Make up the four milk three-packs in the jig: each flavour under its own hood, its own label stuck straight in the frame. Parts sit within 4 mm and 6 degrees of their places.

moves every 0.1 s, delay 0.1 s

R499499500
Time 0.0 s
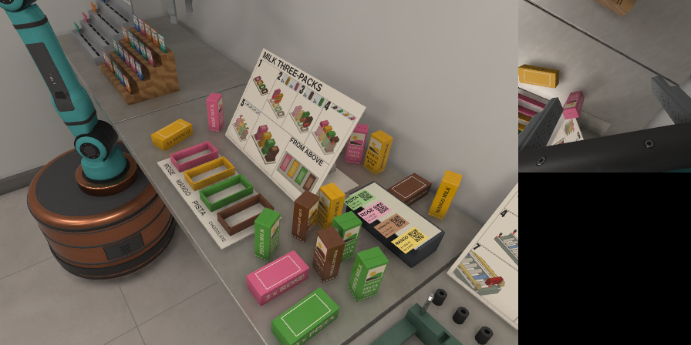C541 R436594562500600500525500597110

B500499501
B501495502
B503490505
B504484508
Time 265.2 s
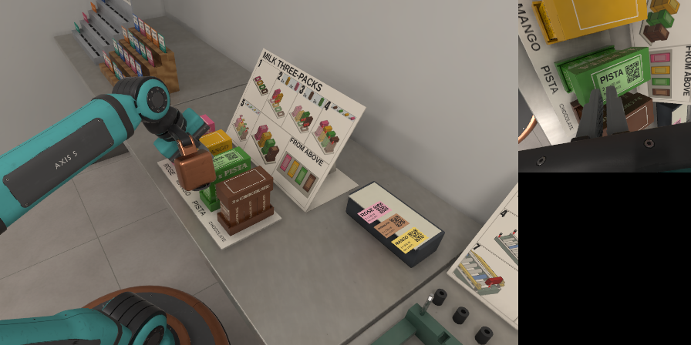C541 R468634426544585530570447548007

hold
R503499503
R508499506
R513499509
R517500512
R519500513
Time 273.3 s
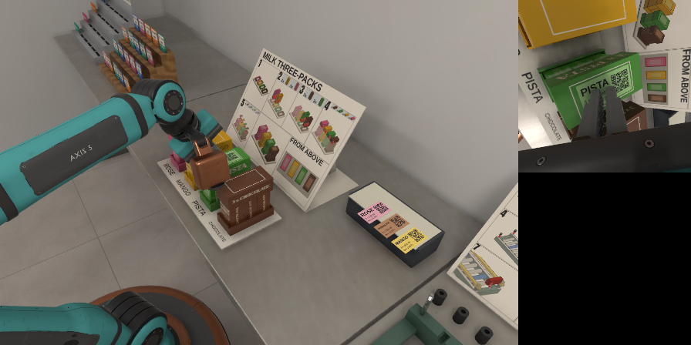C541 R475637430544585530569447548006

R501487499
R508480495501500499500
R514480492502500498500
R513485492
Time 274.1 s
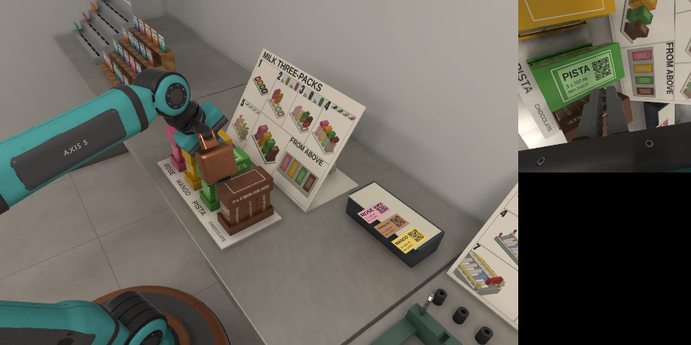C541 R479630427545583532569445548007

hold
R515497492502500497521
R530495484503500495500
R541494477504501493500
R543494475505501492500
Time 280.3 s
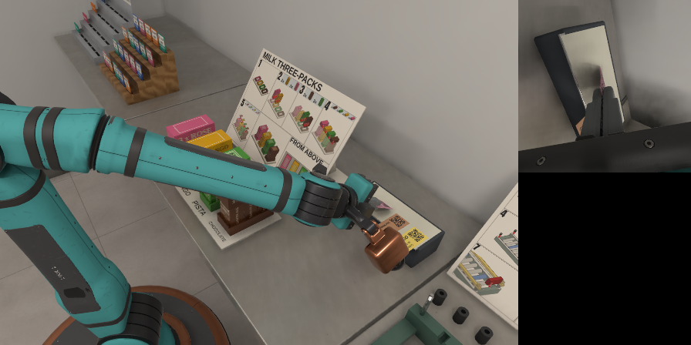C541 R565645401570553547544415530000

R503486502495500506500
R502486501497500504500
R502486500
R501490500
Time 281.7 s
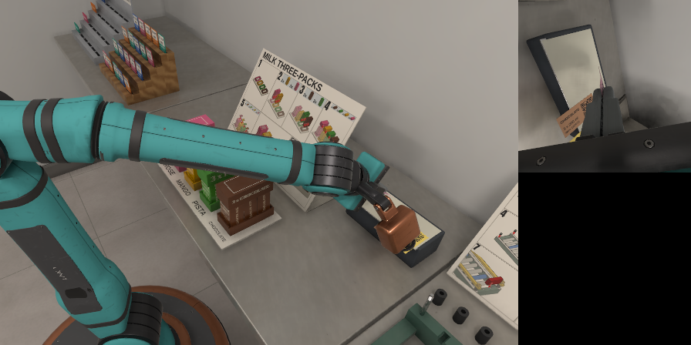C541 R566636402565562544551421535000

R464477505
R454483508499500502500
R448488510499500502500
R446489511
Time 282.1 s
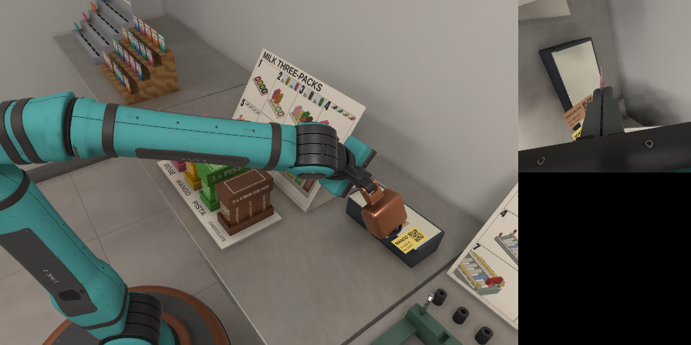C541 R556628404565563543552422535000

R446490512499499502500
R446490511499499502500
R447490511499499502500
R446491510499500502500
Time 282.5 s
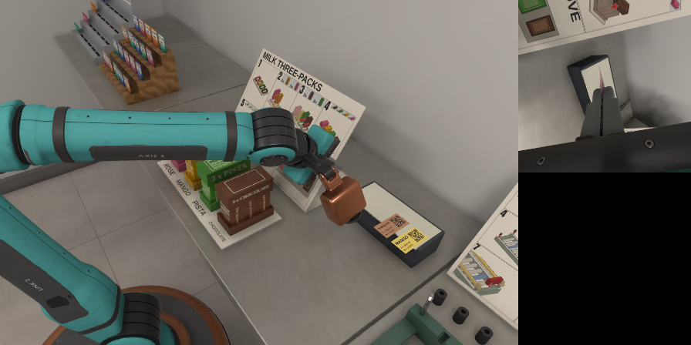C541 R538624408563564543553424536000

R446491509499500502500
R446490509498500502500
R446491511
R448492515499499502500
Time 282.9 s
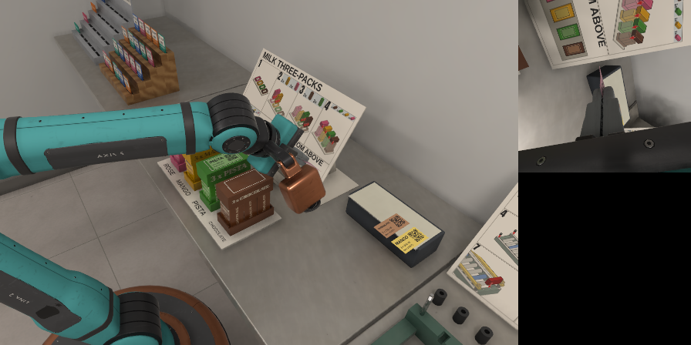C541 R520622411562566542555425537000

R450494521499499502500
R455495526
R461496530
R465498532500499502500
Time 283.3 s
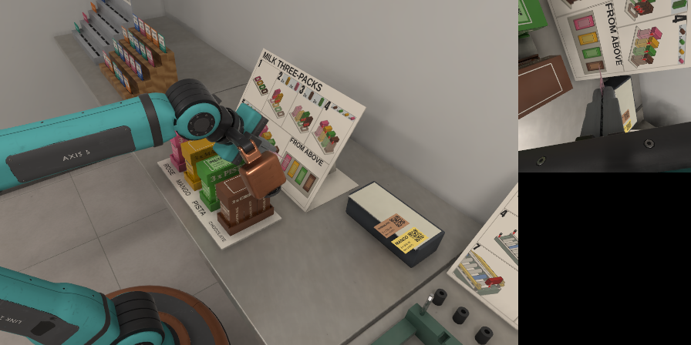C541 R503619417561568540556427539000

R467499533
R468500534
R467501534
R467501535500499501500
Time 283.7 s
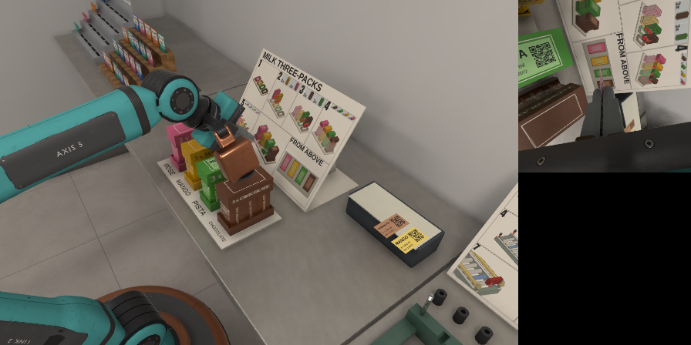C541 R492619427560569540557427539000

R466501535
R465501537
R464501538500499501500
R462502540
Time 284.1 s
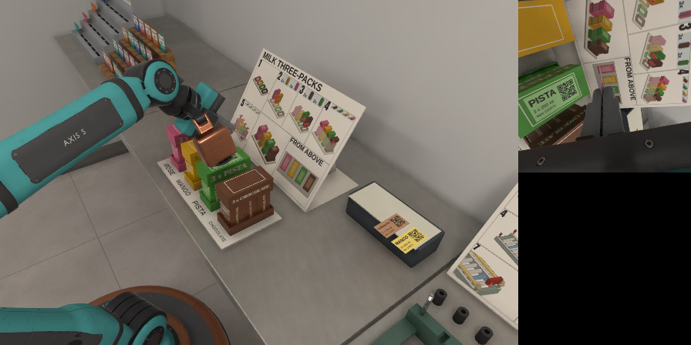C541 R481619438560569540557428539000

R462502541499499502500
R461503542
R462502540
R464503538
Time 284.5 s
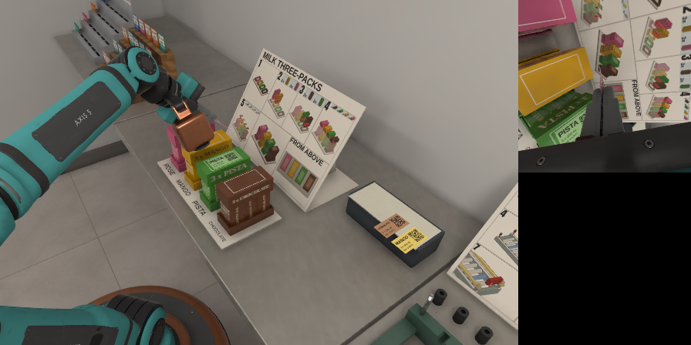C541 R468620451560570540558428539000

R467504535
R470507531
R475510527
R480511523
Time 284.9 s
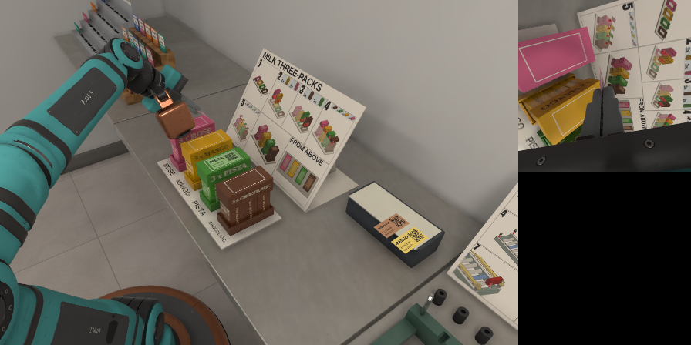C541 R457621463559570540558429540000

R486511519
R490510514
R493509509
R496507505
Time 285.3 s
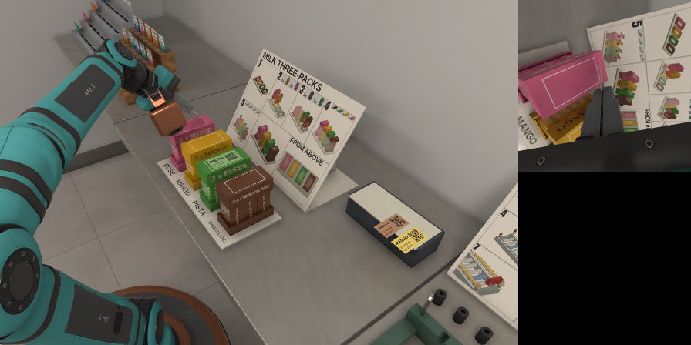C541 R452625470559570540558429540000

R497506501500500501500
R497506499
R496505498
R495505498
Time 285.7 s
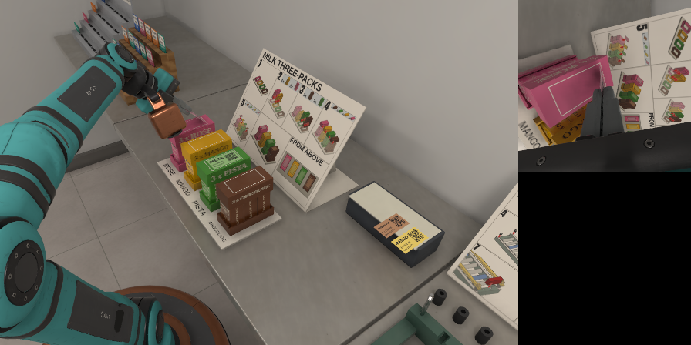C541 R451627471558571540559429540000

R496504498
R496504497
R496504497
R496504498
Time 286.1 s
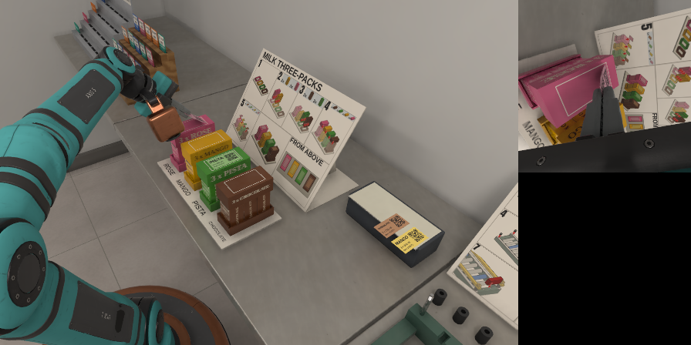C541 R449629470558571540559430540000

R496505499
R497504499
R498504499
hold
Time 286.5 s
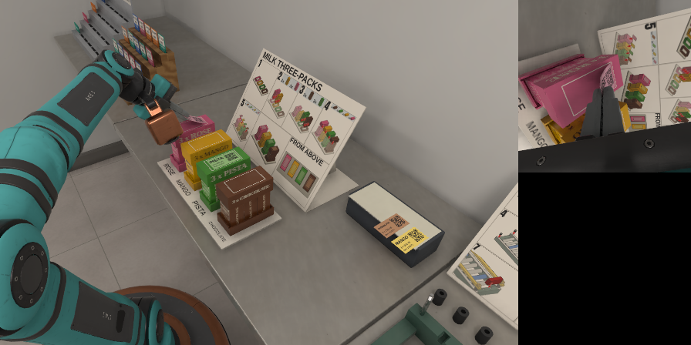C541 R448631470558571540559430540000

hold
hold
R498500498
R497501497499500501500
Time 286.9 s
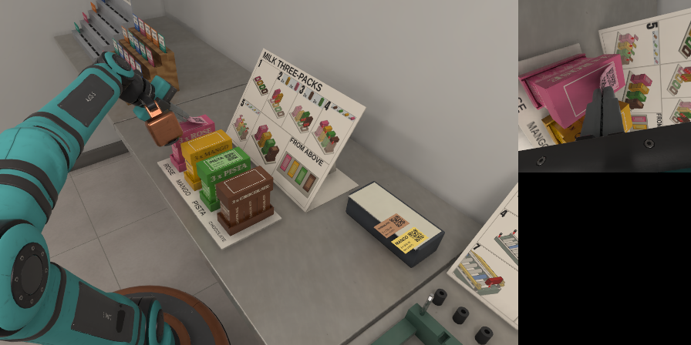C541 R448632470558571540559430540000

R496502496
R496502497499501502500
R497503498498501502500
R497504499498501503500
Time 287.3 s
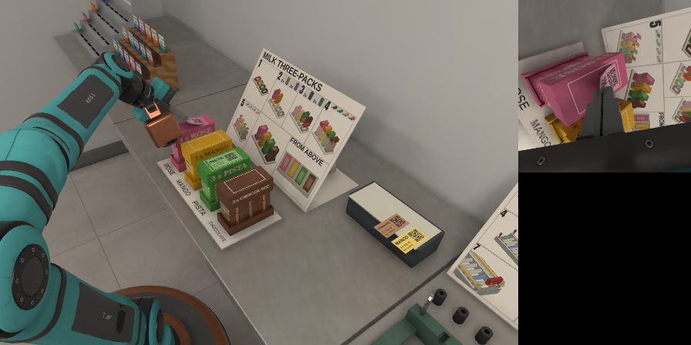C541 R448633469557572539560431540000

R498505499498500503500
R498504499498500504500
R499504499497500504500
R499503500497500504500
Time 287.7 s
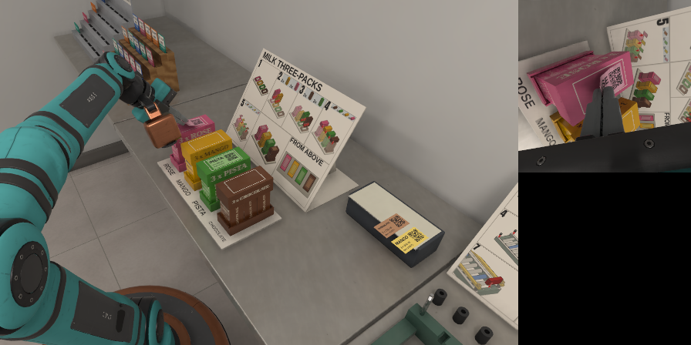C541 R447634469555575537562434542000

R499503500497500503500
R499503499498500503500
hold
hold
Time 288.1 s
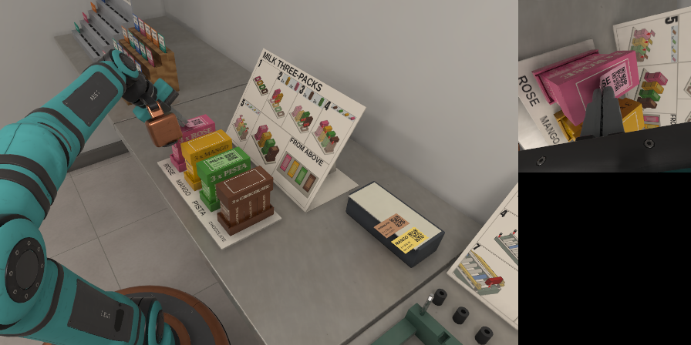C541 R447635469552578534565438544000

R499499500
hold
hold
R499499500500500500508
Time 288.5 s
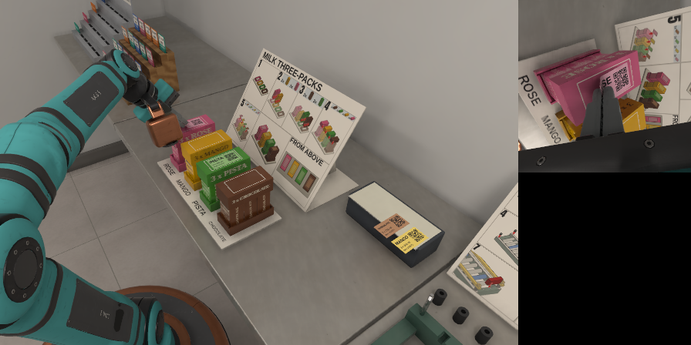C541 R447636469551579534566439544000

hold
hold
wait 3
R498499499
R497499498499500502500
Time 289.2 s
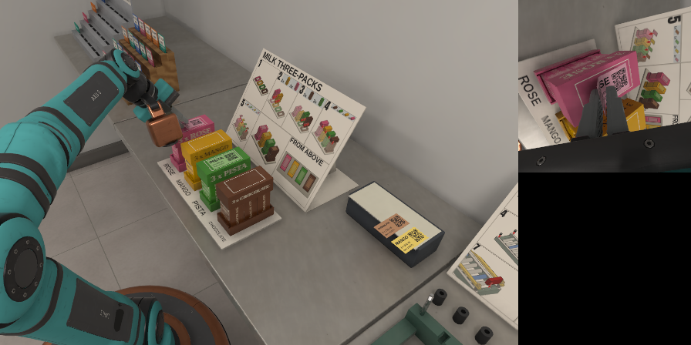C541 R447636469551579534566439544007

R496499496498500503500
R494499496497500504500
R493499495497500504500
R492499495497500504500
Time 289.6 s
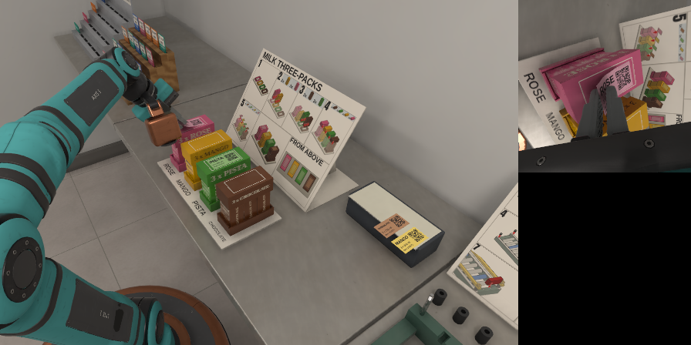C541 R446636468548581532568442545007

R491499494498500504500
R491499494498500503500
R492497495
R493496497499500501500
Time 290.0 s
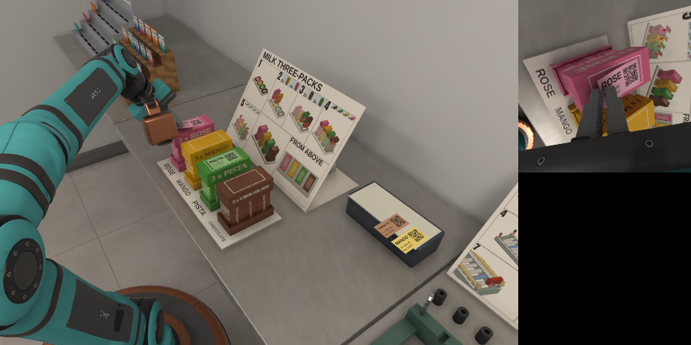C541 R443636466545584530570446547007

R495494497499500501500
R496494498
R497495498
hold
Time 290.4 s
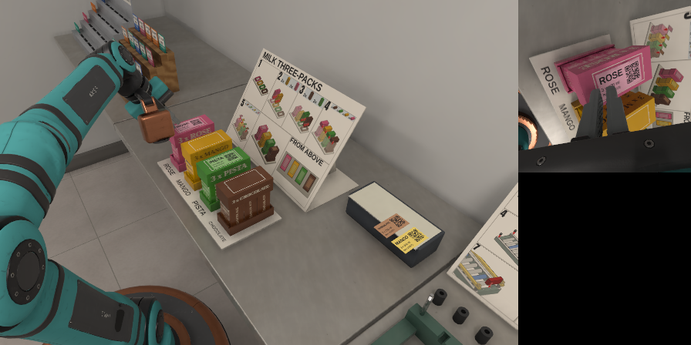C541 R442634465544585529571447547007

hold
hold
R503499502
R508499505
R513499508
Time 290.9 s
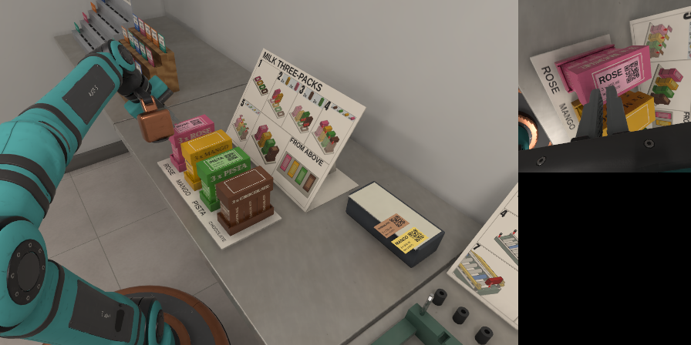C541 R442634465544585529571447547007

R516499510
R519499511
R520499512
R520499512
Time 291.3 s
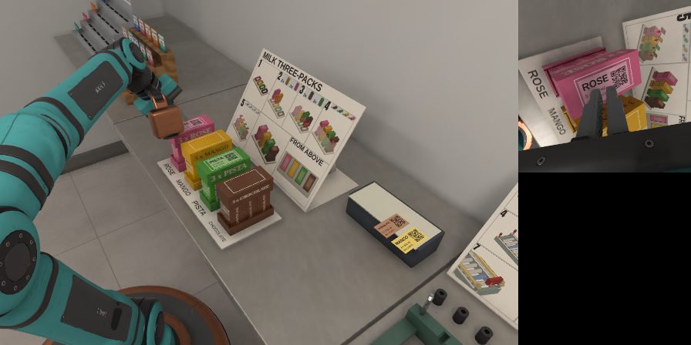C541 R448634469544585529571448547007

R519499512
R517499512
R515499511
R512501509
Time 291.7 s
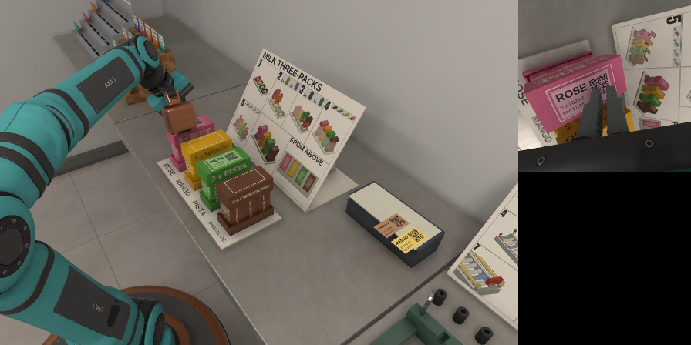C541 R454634473544585529571448548007

R510504507
R507506505
R505506503
hold
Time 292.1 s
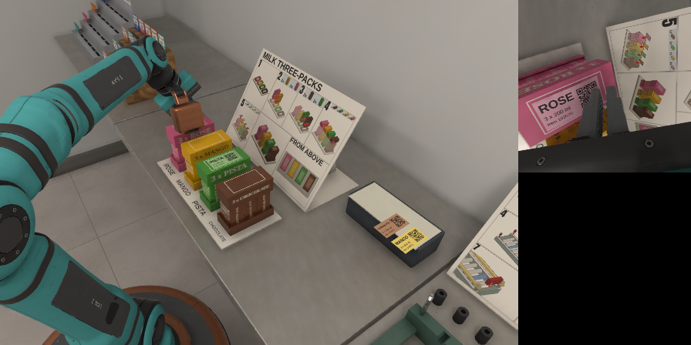C541 R458635476544585529571448547007

hold
hold
R499499500
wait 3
R499501499
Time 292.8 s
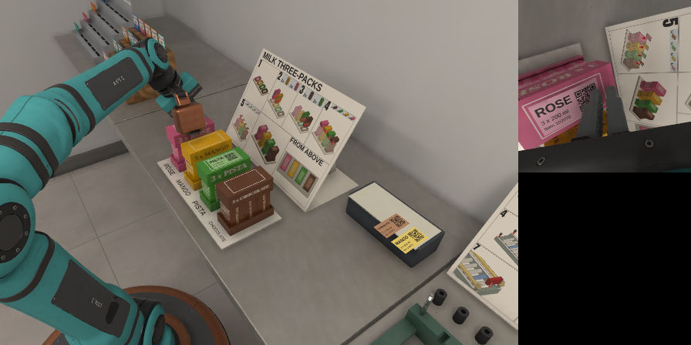C541 R458636476544585529571447547007

R500502499
R500504499
R500504500
hold
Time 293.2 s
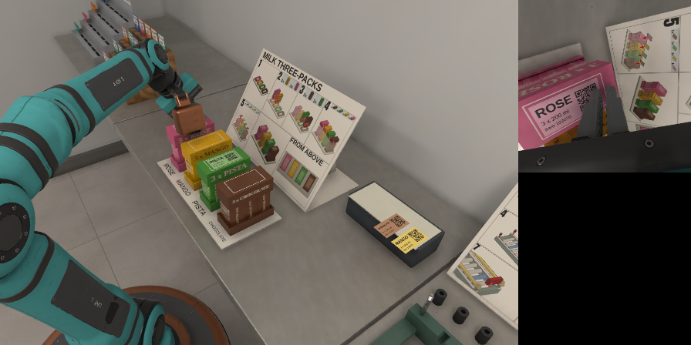C541 R458637476544585529571447547006

R500502500
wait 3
R500497500
R499495500
R494494497
R489495493
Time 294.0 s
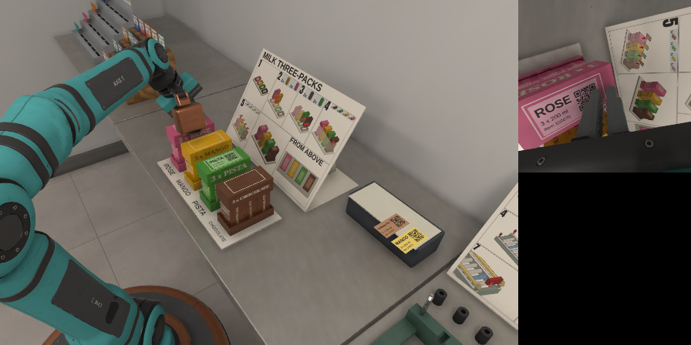C541 R458636476544585529571447547007

R485496490
R485499489
R489501492
R493503495
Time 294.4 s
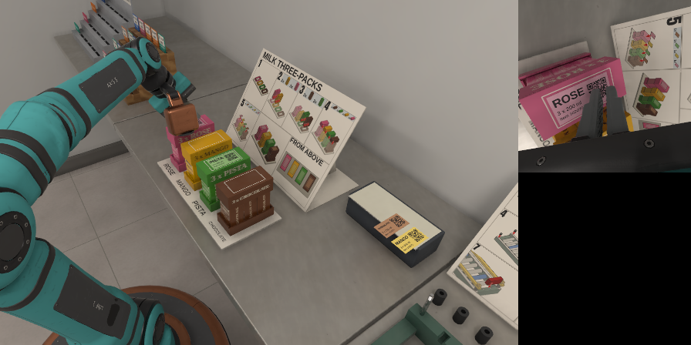C541 R454635473544585529570447547007

R497502498
hold
hold
hold
R499500500
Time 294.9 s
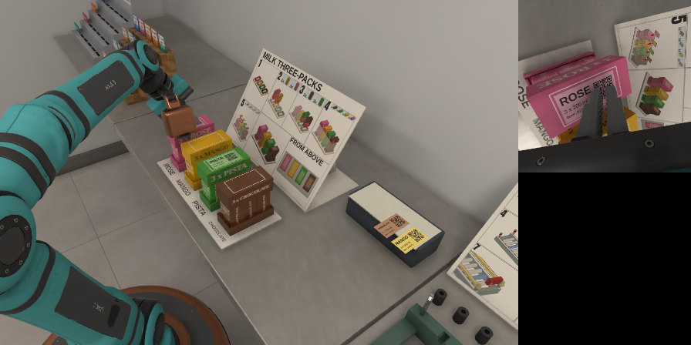C541 R453636473544585529571447547007

R499501500
R499503500
R499503499
R499504499
hold
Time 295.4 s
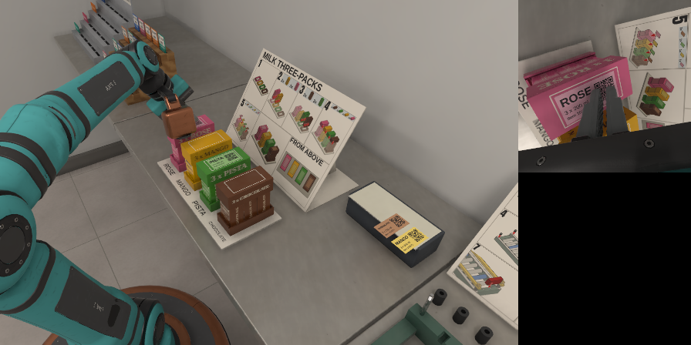C541 R453637473544585529571447547006

R500503500
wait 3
R500497499
R499496499
R495494496
